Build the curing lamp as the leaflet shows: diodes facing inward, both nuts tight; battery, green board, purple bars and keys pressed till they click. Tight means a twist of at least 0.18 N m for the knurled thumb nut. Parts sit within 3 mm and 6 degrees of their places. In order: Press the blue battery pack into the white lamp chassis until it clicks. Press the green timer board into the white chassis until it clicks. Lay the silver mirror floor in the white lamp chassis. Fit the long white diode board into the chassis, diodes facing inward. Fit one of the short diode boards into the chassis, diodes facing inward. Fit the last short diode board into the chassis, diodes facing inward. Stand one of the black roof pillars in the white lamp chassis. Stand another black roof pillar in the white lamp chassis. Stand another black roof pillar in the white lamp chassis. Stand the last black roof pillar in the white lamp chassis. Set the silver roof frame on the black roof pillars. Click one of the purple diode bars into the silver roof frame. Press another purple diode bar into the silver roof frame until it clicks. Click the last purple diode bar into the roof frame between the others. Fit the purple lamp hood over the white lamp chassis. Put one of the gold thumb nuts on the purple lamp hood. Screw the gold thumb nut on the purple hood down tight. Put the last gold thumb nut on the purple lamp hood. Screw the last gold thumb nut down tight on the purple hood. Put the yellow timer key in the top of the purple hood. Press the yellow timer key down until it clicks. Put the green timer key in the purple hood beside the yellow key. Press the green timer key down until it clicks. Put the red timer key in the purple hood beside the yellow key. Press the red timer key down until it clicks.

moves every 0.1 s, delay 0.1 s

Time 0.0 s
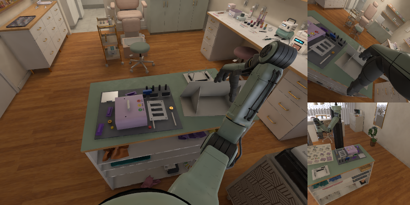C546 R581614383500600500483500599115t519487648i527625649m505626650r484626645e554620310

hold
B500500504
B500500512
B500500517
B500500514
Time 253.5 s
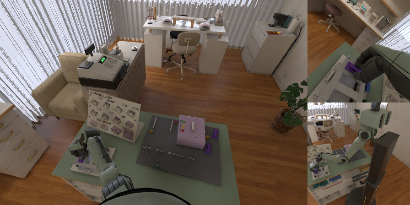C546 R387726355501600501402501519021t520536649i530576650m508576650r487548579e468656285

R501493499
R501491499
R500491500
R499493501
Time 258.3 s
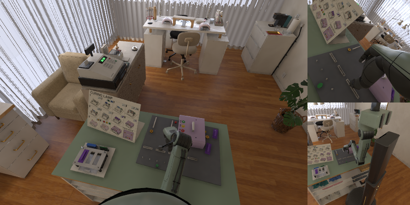C546 R527711368499600501485499599051t520508649i520604650m508553589r487548580e506668261

R557500506500515499500
R557500506500515499500
R557500505500515499500
R557500505500515499500
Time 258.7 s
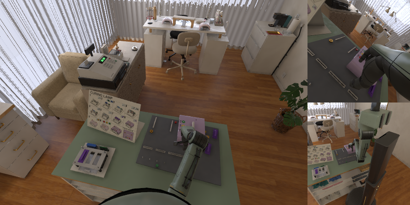C546 R552711371499600501508499600051t520508649i520604650m508553589r487548580e513666267

R557500506500514498500
R556501506500514498500
R553503506500514499500
R547511505500512499500
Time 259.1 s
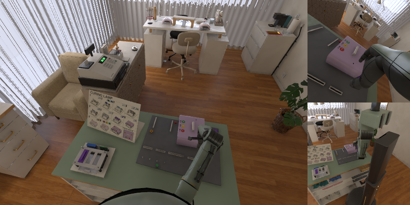C546 R576711373500600501529499596051t520508649i520604650m508553589r487548580e522662275

R541521504501510499500
R532530503501508499500
R522535503500506499500
R513534501500504498500
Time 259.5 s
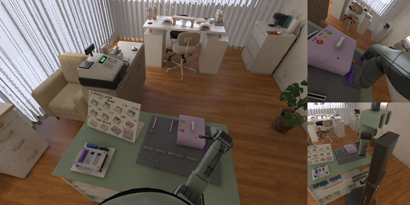C546 R593721375499600501542499591051t520508649i520604650m508553589r487548580e530657280

R506528501501502498500
R502521500
R500514500
R500507500
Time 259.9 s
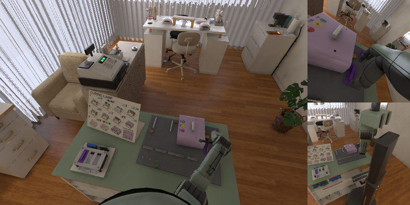C546 R596733375501600501544499590051t520508649i520604650m508553589r487548580e531656282

hold
hold
R499500500
hold
